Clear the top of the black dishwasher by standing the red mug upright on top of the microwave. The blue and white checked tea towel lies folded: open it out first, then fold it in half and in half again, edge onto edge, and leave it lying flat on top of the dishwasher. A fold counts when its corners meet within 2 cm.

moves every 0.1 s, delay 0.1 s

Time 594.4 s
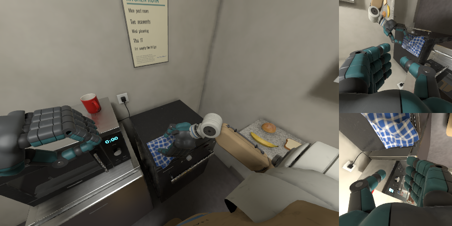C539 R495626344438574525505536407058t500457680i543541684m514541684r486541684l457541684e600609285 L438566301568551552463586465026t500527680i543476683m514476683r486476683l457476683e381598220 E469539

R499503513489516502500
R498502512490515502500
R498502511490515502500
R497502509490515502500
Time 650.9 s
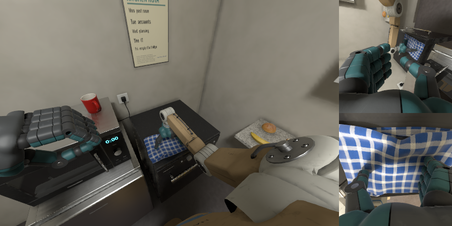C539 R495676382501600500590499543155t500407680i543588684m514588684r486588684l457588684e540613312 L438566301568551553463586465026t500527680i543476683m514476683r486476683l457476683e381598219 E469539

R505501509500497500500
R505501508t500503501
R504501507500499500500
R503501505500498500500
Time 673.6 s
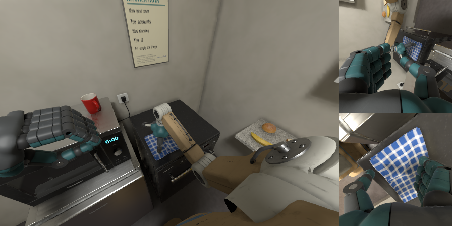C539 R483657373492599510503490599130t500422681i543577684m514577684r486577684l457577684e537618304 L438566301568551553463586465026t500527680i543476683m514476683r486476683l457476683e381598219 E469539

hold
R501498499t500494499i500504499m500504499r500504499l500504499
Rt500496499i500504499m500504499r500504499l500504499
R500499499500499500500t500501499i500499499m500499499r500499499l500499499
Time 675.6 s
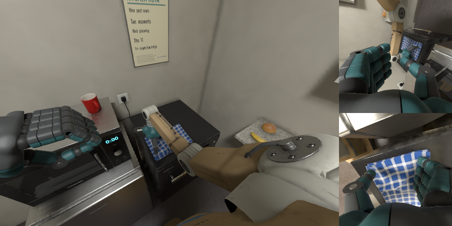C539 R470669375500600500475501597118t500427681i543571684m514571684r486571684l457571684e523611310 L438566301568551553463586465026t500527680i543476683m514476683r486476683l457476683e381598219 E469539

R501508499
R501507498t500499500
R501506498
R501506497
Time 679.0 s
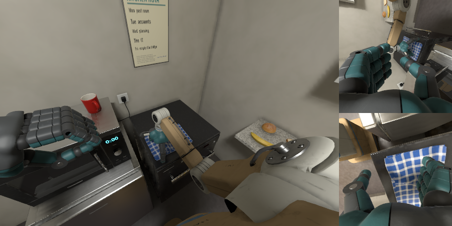C539 R482663359491600498469499595145t500413680i543584684m514584684r486584684l457584684e535620299 L438566301568551552463586465026t500527680i543476683m514476683r486476683l457476683e381598219 E469539

R518503481497497504500
R514502485498498504500
R508500491499499502500
hold
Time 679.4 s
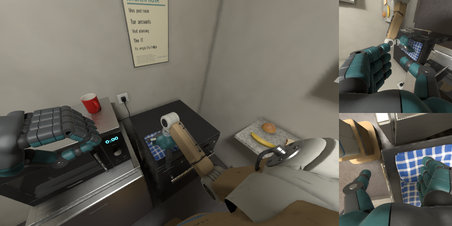C539 R488664352485599495465499594145t500413680i543584684m514584684r486584684l457584684e546624292 L438566301568551552463586465026t500527680i543476683m514476683r486476683l457476683e381598219 E469539

hold
hold
R500499500t500506500i500495500m500495500r500495500l500495500
R500499500500499500500t500512500i500489500m500489500r500489500l500489500
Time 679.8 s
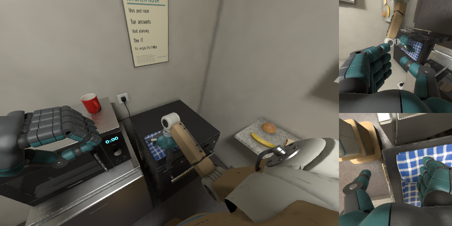C539 R489664352485599494465500594145t500413680i543584684m514584684r486584684l457584684e546624292 L438566301568551552463586465026t500527680i543476683m514476683r486476683l457476683e381598219 E469539

R499499500501499500500t500512500i500489500m500489500r500489500l500489500
R498499500501499500500t500511500i500489500m500489500r500489500l500489500
R497499501502499499500t500511500i500489500m500489500r500489500l500489500
R497499502502498499500t500511500i500489500m500489500r500489500l500489500
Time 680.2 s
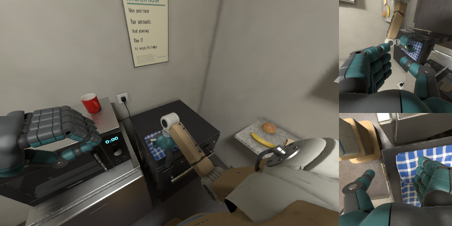C539 R488665352486599495464499593119t500425681i543570684m514570684r486570684l457570684e546624292 L438566301568551553463586465026t500527680i543476683m514476683r486476683l457476683e381598219 E469539

R496499502502498499500t500511500i500489500m500489500r500489500l500489500
R496500502502498499500t500511500i500489500m500489500r500489500l500489500
R495500502502498499500t500511500i500489500m500489500r500489500l500489500
R495501502503498499500t500511500i500489500m500489500r500489500l500489500
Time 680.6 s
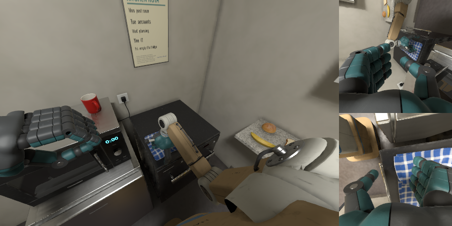C539 R486665353487599498461497592094t500437681i543557684m514557684r486557684l457557684e543624291 L438566301568551553463586465026t500527680i543476683m514476683r486476683l457476683e381598219 E469539

R495501502503498499500t500511500i500488500m500488500r500488500l500488500
R496502502503498499500t500512500i500488500m500488500r500488500l500488500
R496502503503498499500t500512500i500488500m500488500r500488500l500488500
R495502503503498499500t500512500i500488500m500488500r500488500l500488500
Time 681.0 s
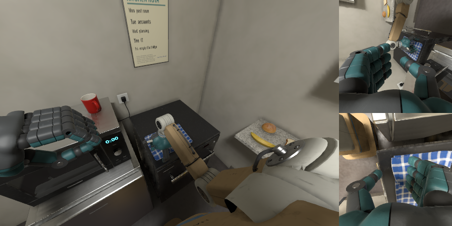C539 R484666355489599501458494591069t500448681i543543684m514543684r486543684l457543684e539624290 L438566301568551553463586465026t500527680i543476683m514476683r486476683l457476683e381598219 E469539

R495502503502498499500t500512500i500487500m500487500r500487500l500487500
R495502502502497499500t500512500i500487500m500487500r500487500l500487500
R495502502503497499500t500513500i500494500m500494500r500494500l500494500
R496502502503498499500t500513500i500495500m500495500r500495500l500495500
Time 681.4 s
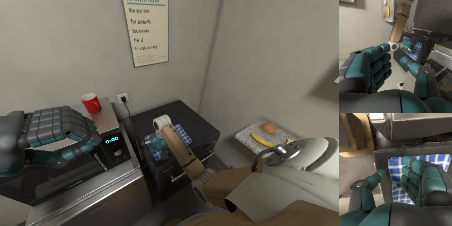C539 R481668356491599504455492589042t500460681i543528684m514528684r486528684l457528684e536624290 L438566301568551553463586465026t500527680i543476683m514476683r486476683l457476683e381598219 E469539

R497501502502499500500t500506498i500496499m500496499r500496499l500496499
R497501502502499500500t500502500i500498500m500498500r500498500l500498500
R498501502502499499500t500502500
R498501501502499499500t500508498i500497499m500497499r500497499l500497499
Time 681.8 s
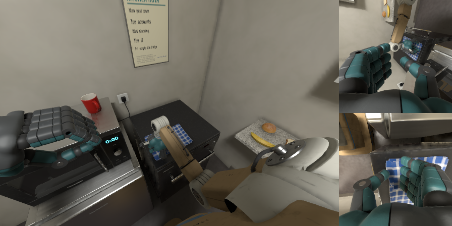C539 R479669358491599507453490588031t500468680i543525684m514525684r486525684l457525684e534624289 L438566301568551553463586465026t500527680i543476683m514476683r486476683l457476683e381598219 E469539

R499500500501499500500t500502500i500500499m500500499r500500499l500500499
R500500499t500502500i500501500m500501500r500501500l500501500
hold
R501500499
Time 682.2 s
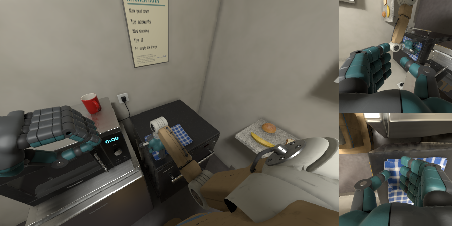C539 R479670358492599508452489587027t500471680i543525683m514525683r486525683l457525683e533624288 L438566301568551553463586465026t500527680i543476683m514476683r486476683l457476683e381598219 E469539

R501504499
R501508499
R501508499
R501506500
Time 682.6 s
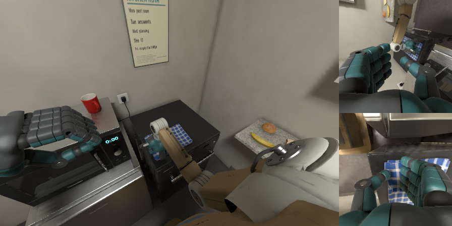C539 R479673358492599508452489587028t500471680i543525684m514525684r486525684l457525684e533624288 L438566301568551553463586465026t500527680i543476683m514476683r486476683l457476683e381598219 E469539

R501505500
R501503500
R501501499
hold
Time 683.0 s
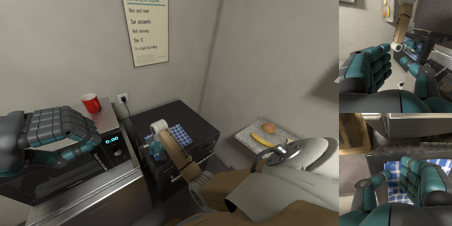C539 R479675358492599508452489587028t500472680i543525684m514525684r486525684l457525684e533624287 L438566301568551553463586465026t500527680i543476683m514476683r486476683l457476683e381598219 E469539

hold
R501500499499500498500
R501501500497500496500
R501502500497500496500t500500501
R501502500497500497500
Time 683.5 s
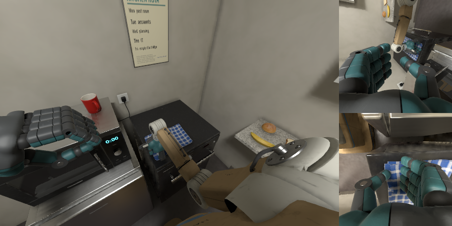C539 R478675358496600505451493587027t500472680i543525684m514525684r486525684l457525684e531624289 L438566301568551553463586465026t500527680i543476683m514476683r486476683l457476683e381598220 E469539

R501501499498500498500t500499501
hold
R502501499
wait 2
R502502498t500500501
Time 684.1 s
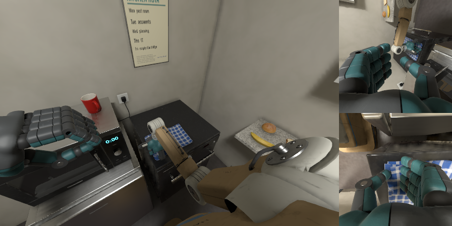C539 R478675358498600503451497587027t500472680i543525684m514525684r486525684l457525684e530622291 L438566301568551553463586465026t500527680i543476683m514476683r486476683l457476683e381598220 E469539

Rt500503499i500499500m500499500r500499500l500499500
R503502497t500508498i500497499m500497499r500497499l500497499
R503502497t500513495i500494498m500494498r500494498l500494498
R503502497t500518493i500491498m500491498r500491498l500491498
R503501497t500516494i500492498m500492498r500492498l500492498
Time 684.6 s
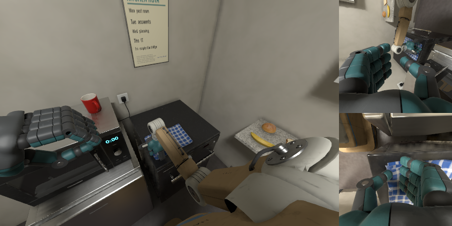C539 R479676358498600503451496587016t500480678i543522682m514522682r486522682l457522682e530623290 L438566301568551553463586465026t500527680i543476683m514476683r486476683l457476683e381598219 E469539

Rt500511496
Rt500505499
R501500498t500500501i500498500m500498500r500498500l500498500
Rt500497502i500500501m500500501r500500501l500500501
Rt500496503
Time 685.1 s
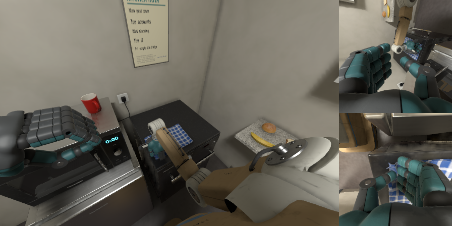C539 R479676357498600503451496587001t500489675i543516681m514516681r486516681l457516681e530623290 L438566301568551553463586465026t500527680i543476683m514476683r486476683l457476683e381598219 E469539

Rt500495503i500501501m500501501r500501501l500501501
Rt500495503
Rt500495502i500501501m500501501r500501501l500501501
hold
Rt500496502
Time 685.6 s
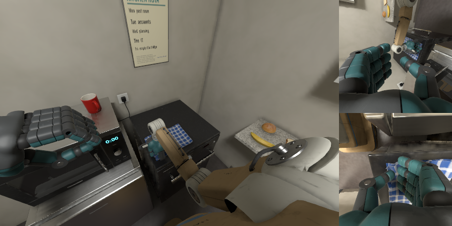C539 R479676357498600503451496587007t500484678i543517683m514517683r486517683l457517683e530623290 L438566301568551553463586465026t500527680i543476683m514476683r486476683l457476683e381598220 E469539

hold
Ri500501501m500501501
R501501500t500495502i500502501m500502501r500502501l500502501
R500501502t500493502i500504501m500504501r500504501l500504501
R500502502t500490501i500507500m500507500r500507500l500507500
R500502502t500493501i500504500m500504500r500504500l500504500
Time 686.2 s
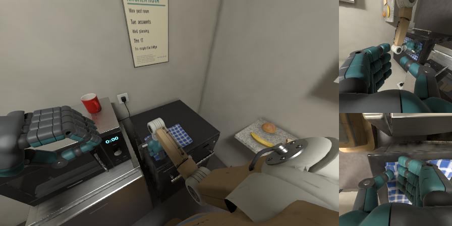C539 R478675358498600503451497587012t500481680i543519683m514519683r486519683l457519683e530623291 L438566301568551553463586465026t500527680i543476683m514476683r486476683l457476683e381598220 E469539

Rt500488501i500507500m500508500r500507500l500507500
R501502501t500487501m500508500
Rt500487501m500508500
Rt500488502m500506501
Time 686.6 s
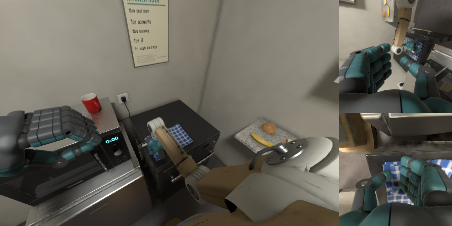C539 R478675359498600503451497587026t500474679i543526683m514526683r486526683l457526683e530622292 L438566301568551553463586465026t500527680i543476683m514476683r486476683l457476683e381598220 E469539

Rt500490502
Rt500491502
Rt500500501m500501500
Rt500505499i500499500m500499500r500499500l500499500
R502502498t500508498i500497499m500497499r500497499l500497499
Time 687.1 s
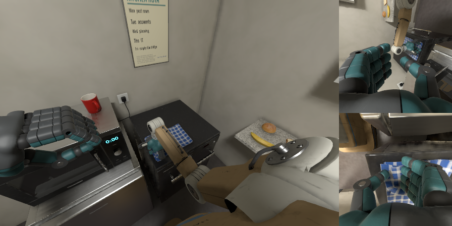C539 R478675359498600503451497587032t500469680i543527683m514527683r486527683l457527683e530622292 L438566301568551553463586465026t500527680i543476683m514476683r486476683l457476683e381598220 E469539

R502502499500500500500t500508498
Rt500505499
Rt500502500i500499500m500499500r500499500l500499500
Rt500500501
